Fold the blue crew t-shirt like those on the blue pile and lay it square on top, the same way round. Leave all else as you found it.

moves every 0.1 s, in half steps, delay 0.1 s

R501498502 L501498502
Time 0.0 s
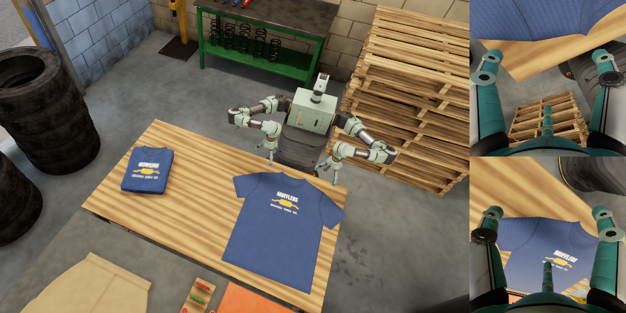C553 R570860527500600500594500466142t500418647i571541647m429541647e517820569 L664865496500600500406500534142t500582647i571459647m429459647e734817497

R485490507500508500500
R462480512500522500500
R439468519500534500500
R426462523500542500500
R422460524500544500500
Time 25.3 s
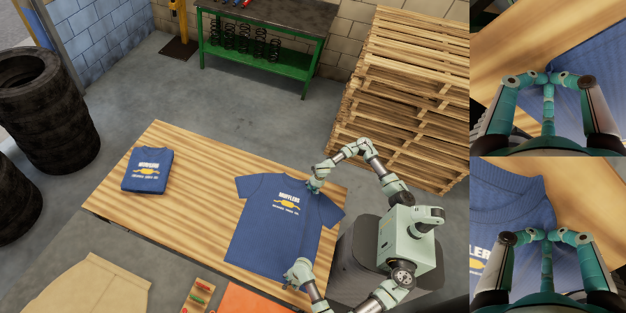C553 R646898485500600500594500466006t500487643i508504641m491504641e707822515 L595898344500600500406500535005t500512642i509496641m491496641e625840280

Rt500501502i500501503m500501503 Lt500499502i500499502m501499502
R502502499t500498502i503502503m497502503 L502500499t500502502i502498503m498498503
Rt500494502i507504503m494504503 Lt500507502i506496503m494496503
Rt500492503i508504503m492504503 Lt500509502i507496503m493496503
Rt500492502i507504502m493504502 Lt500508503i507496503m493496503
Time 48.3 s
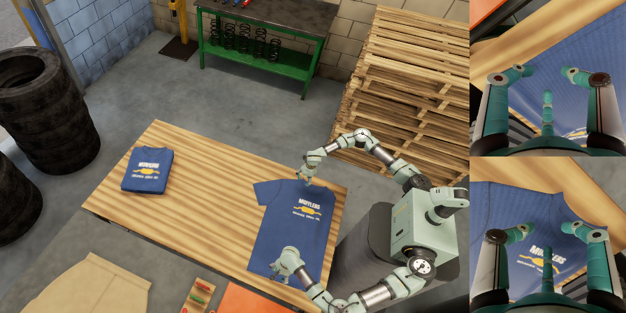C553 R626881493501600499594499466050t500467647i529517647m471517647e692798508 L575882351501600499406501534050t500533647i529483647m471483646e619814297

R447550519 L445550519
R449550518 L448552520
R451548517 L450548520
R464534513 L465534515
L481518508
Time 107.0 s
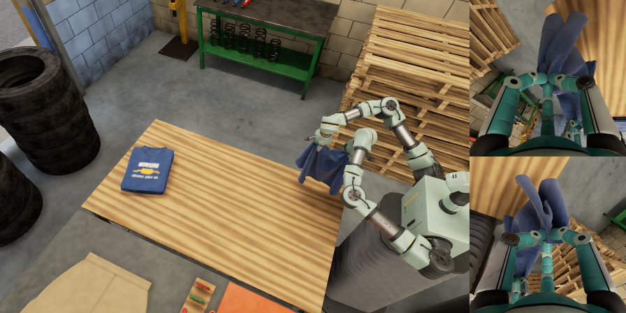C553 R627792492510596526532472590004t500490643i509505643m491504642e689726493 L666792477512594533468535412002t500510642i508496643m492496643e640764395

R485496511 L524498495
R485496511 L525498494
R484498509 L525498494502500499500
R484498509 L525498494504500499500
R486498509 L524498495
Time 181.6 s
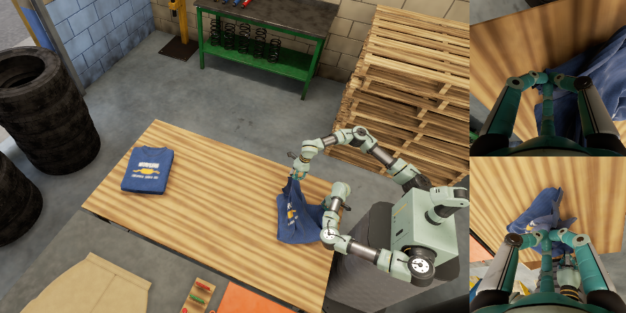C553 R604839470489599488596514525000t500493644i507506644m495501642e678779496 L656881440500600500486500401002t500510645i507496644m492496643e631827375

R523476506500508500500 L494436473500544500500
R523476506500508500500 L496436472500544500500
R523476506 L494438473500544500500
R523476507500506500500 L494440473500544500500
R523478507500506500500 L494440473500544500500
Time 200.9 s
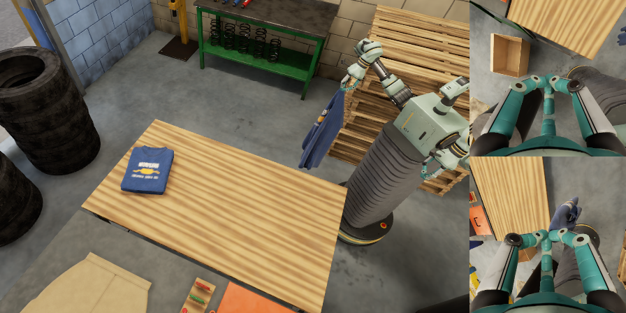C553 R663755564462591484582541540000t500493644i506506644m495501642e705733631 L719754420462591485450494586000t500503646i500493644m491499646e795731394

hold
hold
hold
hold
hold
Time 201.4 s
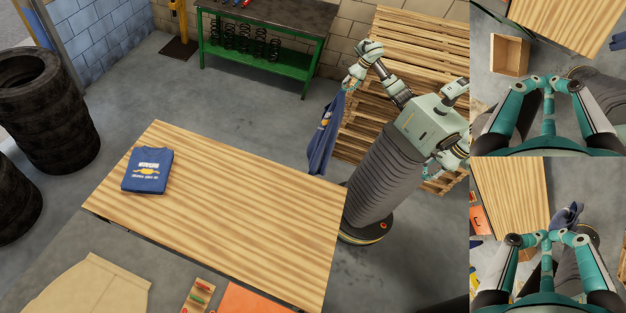C553 R665754561462591485582541540000t500493644i506506644m495501642e705733631 L720754417462591486450493586000t500503646i500493644m491499646e796731393

hold
hold
hold
hold
hold
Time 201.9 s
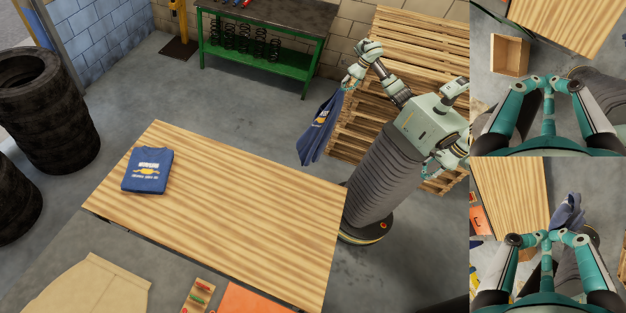C553 R664754562462591485582541540000t500492644i506506644m495501642e705733631 L720754418462591485450493586000t500503646i500493644m491499646e796731393

hold
hold
hold
hold
hold
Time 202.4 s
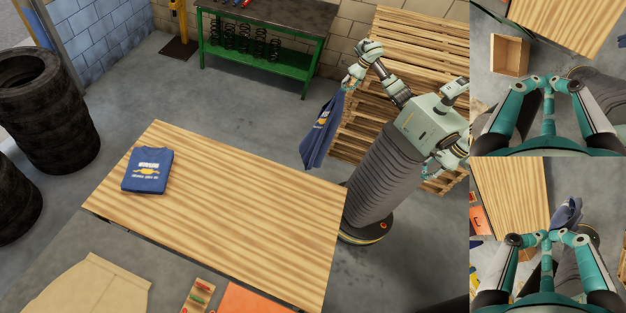C553 R664754562462591485582541540000t500493644i506506644m495501642e705733631 L720754418462591485450493586000t500503646i500493644m491499646e796731393

hold
hold
hold
hold
hold
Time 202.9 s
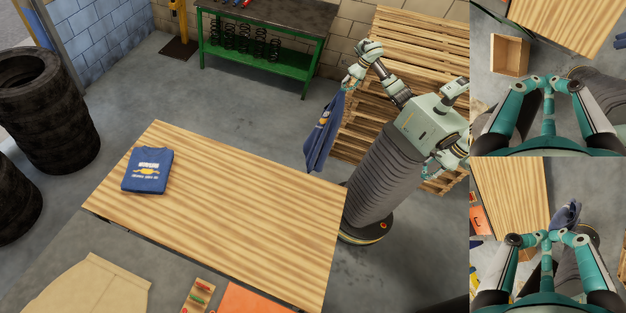C553 R664754562462591485582541540000t500492644i506506644m495501642e705733631 L720754418462591485450493586000t500503646i500493644m491499646e796731393

hold
hold
hold
hold
hold
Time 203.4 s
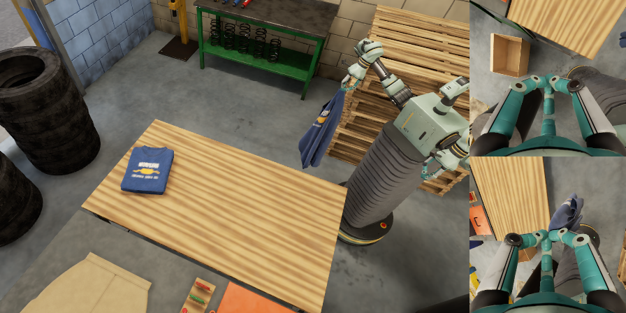C553 R664754562462591485582541540000t500493644i506506644m495501642e705733631 L720754418462591485450493586000t500503646i500493644m491499646e796731393

hold
hold
hold
hold
hold
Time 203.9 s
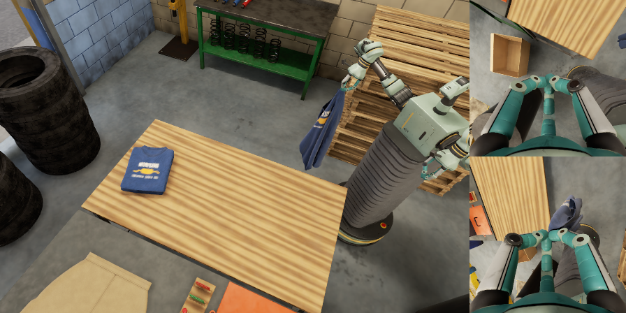C553 R664754562462591485582541540000t500492644i506506644m495501642e705733631 L720754418462591485450493586000t500503646i500493644m491499646e796731393

hold
hold
hold
hold
hold
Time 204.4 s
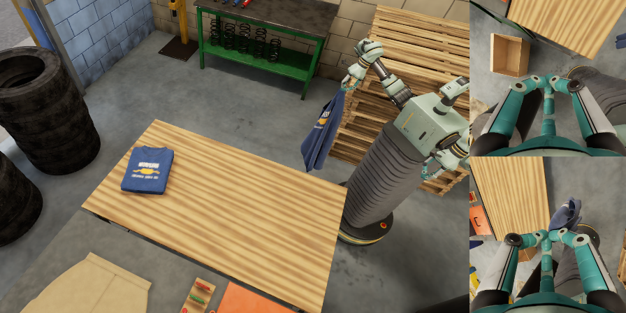C553 R664754562462591485582541540000t500493644i506506644m495501642e705733631 L720754418462591485450493586000t500503646i500493644m491499646e796731393

hold
hold
hold
hold
hold
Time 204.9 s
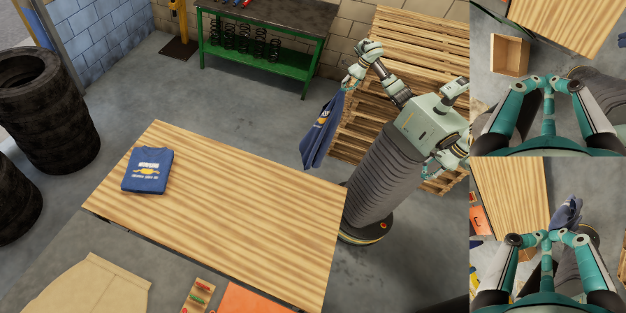C553 R664754562462591485582541540000t500493644i506506644m495501642e705733631 L720754418462591485450493586000t500503646i500493644m491499646e796731393

hold
hold
hold
hold
hold
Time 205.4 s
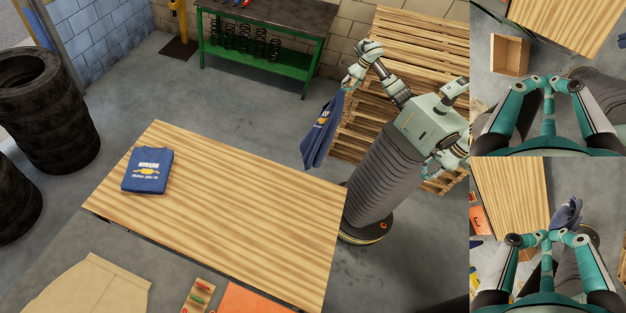C553 R664754562462591485582541540000t500493644i506506644m495501642e705733631 L720754418462591485450493586000t500503646i500493644m491499646e796731393

hold
hold
hold
hold
hold
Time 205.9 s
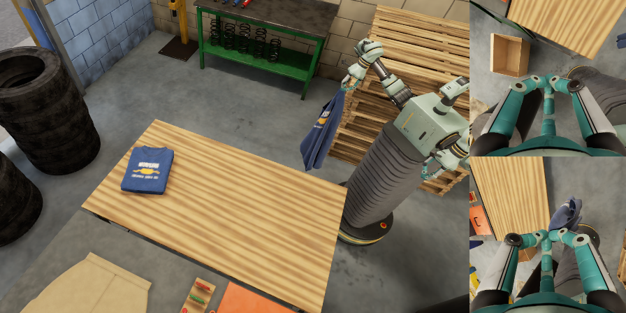C553 R664754562462591485582541540000t500493644i506506644m495501642e705733631 L720754418462591485450493586000t500503646i500493644m491499646e796731393

hold
hold
hold
hold
hold
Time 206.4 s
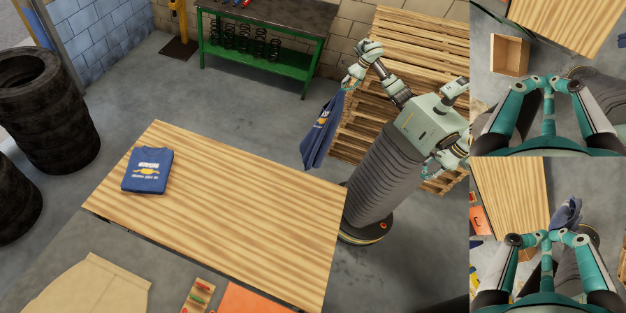C553 R664754562462591485582541540000t500493644i506506644m495501642e705733631 L720754418462591485450493586000t500503646i500493644m491499646e796731393

hold
hold
hold
hold
hold
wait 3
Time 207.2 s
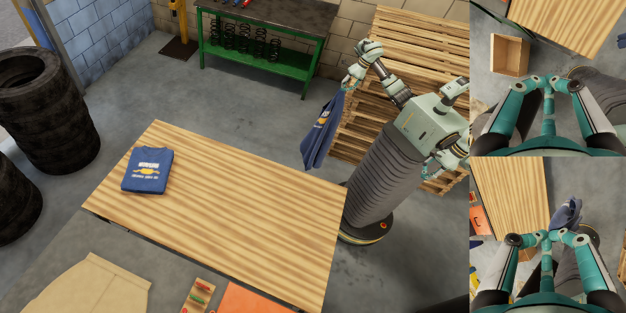C553 R664754562462591485582541540000t500493644i506506644m495501642e705733631 L720754418462591485450493586000t500503646i500493644m491499646e796731393

hold
hold
R504470499498500507500 L509504495504492501500t500471476i471522467m538518464
R505444496498498513500 L515512489506484500500t500486487i483514482m525511479
R507420496495498518500 L522518485508478500500t500514499i510499499m498495497
R507412496495498518500 L526520482510476499500t500529501i529488503m479484501
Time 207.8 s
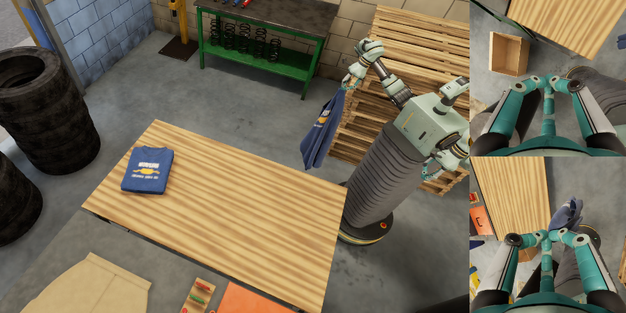C553 R664750562459590484580544540000t500493644i506506644m495501642e706730630 L721755417463592485446491583000t500504645i499493643m491499645e797733392

R507412496493498519500 L528522481510474499500i529486504m477483502
R505412496494498521500 L526522482510474499500t500520502i523491504m481487503
R505412496494498521500 L524522482510474499500
R505412496494498521500 L524522482510474499500
R505412496494498521500 L524520482510474499500
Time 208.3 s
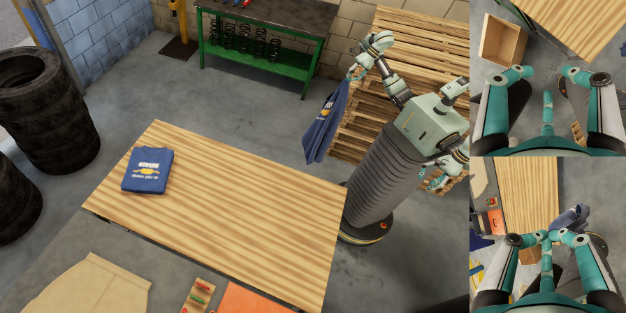C553 R664733561448583480573556539000t500493644i506506644m495501642e710724628 L726760413466593486432486572055t500535647i530482647m469482647e800737390

R505410496494498521500 L524520482510474499500
R505412496494498521500 L524520482510474499500
R505412496494498521500 L524520482510474499500
R506414498494498521500 L524520482510474499500
R506412498494498521500 L524520484510474499500
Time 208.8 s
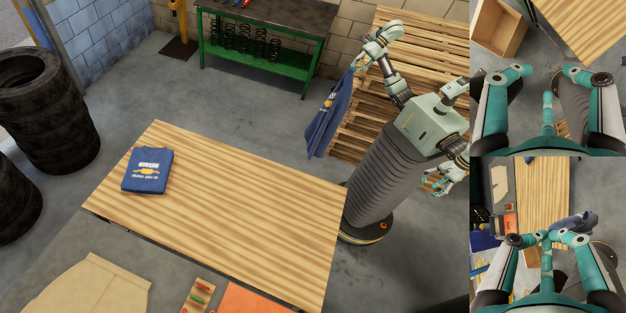C553 R664714560436573475563568537000t500492644i506506644m495501642e714718625 L730765409469594487419482556056t500536647i531482647m469482647e804741388

R505412496494498521500 L524522484510474499500
R504416492493498519500 L524522484510474499500
R502436472497496516500 L523526480510474499500
R500458448 L523528478510474497500
R496476428502496506500 L522532476509474495500
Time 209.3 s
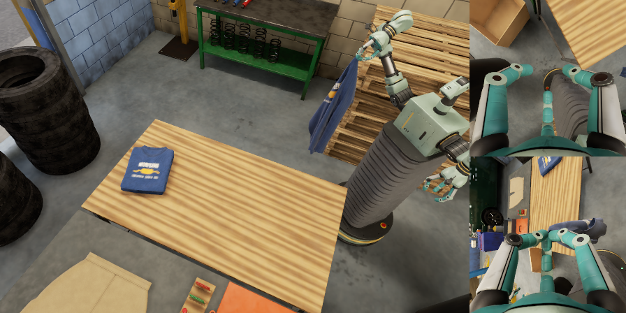C553 R665700557430565472555575536000t500492644i506507644m495501642e716712620 L734769406472595488411479541056t500536647i531482647m469482647e808746387

R495484418502498506500 L521534475509476495500
R495486416 L522534476509476495500
R497488415501498504500 L522534476509474495500
R499488416501496504500 L524534478508474493500
R499488416501496504500 L524534478508474493500
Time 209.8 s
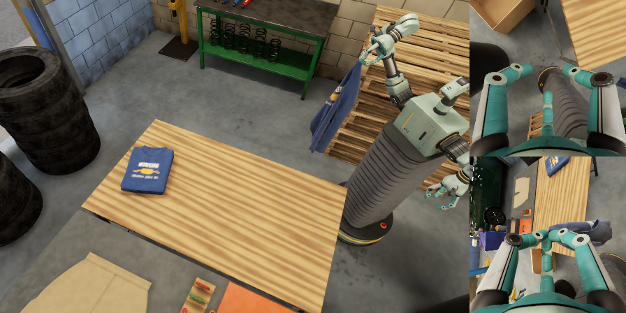C553 R663697540428563472552576538000t500492644i506507644m495501642e713706608 L738777401477597490405480524056t500536647i531482647m469482647e811751385

R497486417501496504500 L524534478509474495500
R497486417501496504500 L522534476509474495500
R495488416503498503500 L522534476509474495500
R497488417504498505500 L520534477508476493500
R502490418 L517528482506476494500
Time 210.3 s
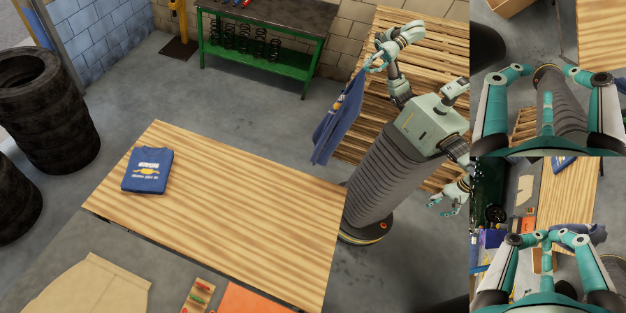C553 R662695521427562471550577541000t500492644i506507644m495501642e712702593 L743785395483598493401483503056t500536647i531482647m469482647e815757384

R507494420501498504500 L515522489505480496500
R512496423501496502500 L513516494503480497500
R514496424501496502500 L511514496503482497500
R514498424503496501500 L510514497503482497500
R514498422 L509514495503482497500
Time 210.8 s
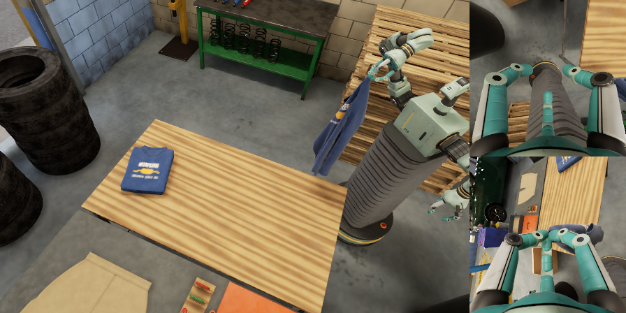C553 R664695505427562471548577543000t500492644i506507644m495501642e713699579 L746789393487599494402486489056t500536647i531482647m469482647e816760384

R515500420503498501500 L507514496503482497500
R514498418 L507514496503482497500
R515498420503498503500 L510516497503482497500
R516496424 L510516497503482497500
R516496424503496503500 L510514497503482497500
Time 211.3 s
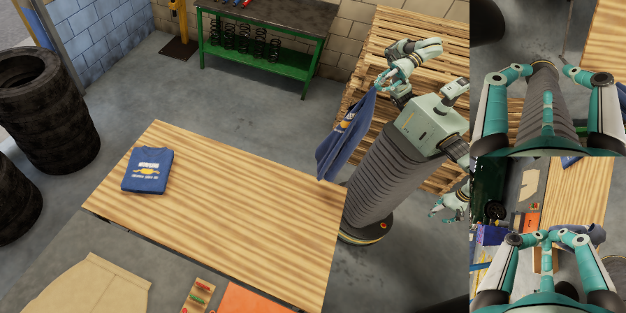C553 R666695490427562471547576545000t500492644i506507644m495501642e716698564 L747792392489599495403488478056t500536647i531482647m469482647e817761384

R514496424 L510514497503482497500
R514498422 L510514497505482496500
R513498427501498502500 L510514497503484497500
R511498446501498502500 L506508498503488497500
R508498472
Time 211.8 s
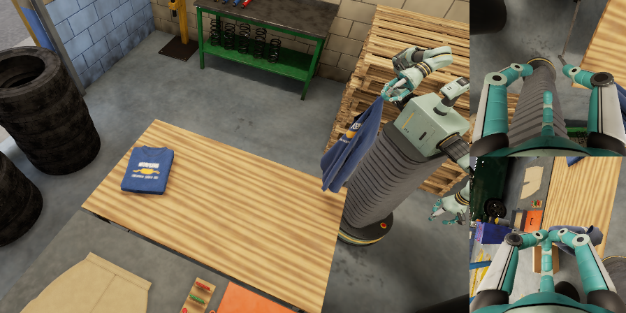C553 R668695473427562471546576547000t500492644i506507644m495501642e721699547 L748796390492600497406492466056t500536647i531482647m469482647e818763384

L503498503
hold
L502496506
hold
hold
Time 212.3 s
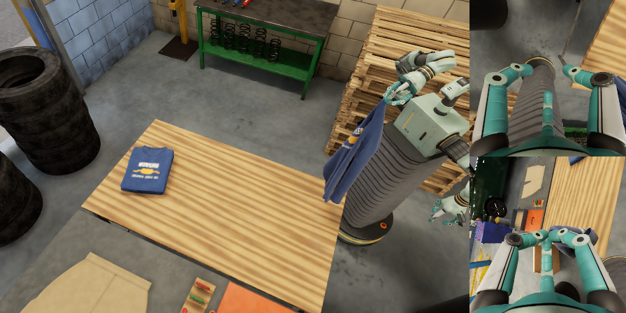C553 R669695472427562471545576547000t500492644i506507644m495501642e721699546 L749796391493600497407492465056t500536647i531482647m469482647e818763384

hold
R503498503
R502498506 L501498504
hold
hold
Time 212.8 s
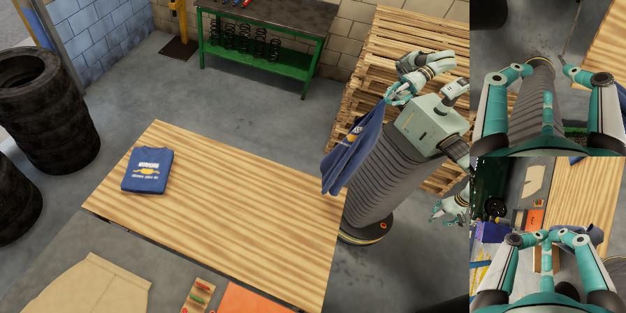C553 R669695471427562471545576547000t500492644i506507644m495501642e721699546 L749797390493600497407492464056t500536647i531482647m469482647e818763384

hold
hold
hold
hold
B500497504
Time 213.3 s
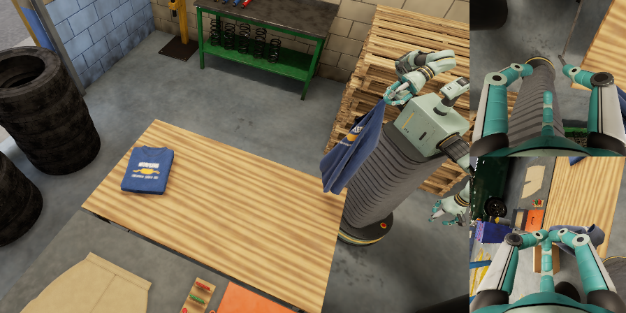C553 R669695472427562471545576547000t500492644i506507644m495501642e721699546 L748797390493600497407492465056t500536647i531482647m469482647e818763384

B500492512
B500485523
B501478534
B501471544
R500498513 L499494509 B501465553
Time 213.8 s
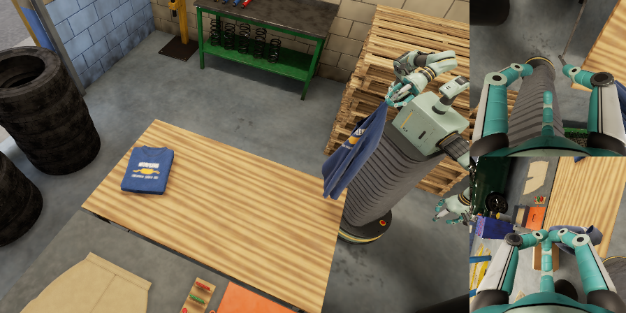C553 R671695468429562465541576550000t500492644i506507644m495500642e715699549 L757797394493600497410492457056t500536647i531482647m469482647e827763395

B502459561
B503455569
B503452574
B504450578
B504448580
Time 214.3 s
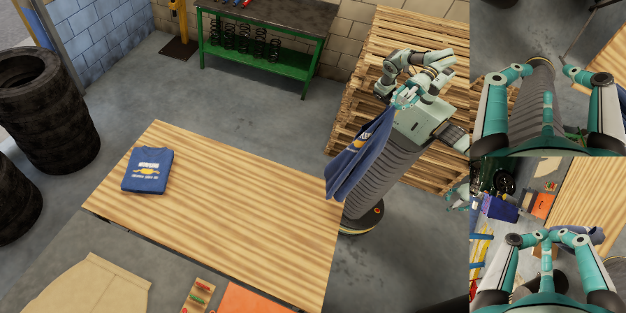C553 R679695461441562447526576559000t500492644i506507644m495500642e701699549 L782796412494600495425492434056t500536647i531482647m469482647e848763430

B504447581
B504448580
B504449577
B503452573
Ri469478468 B502456568
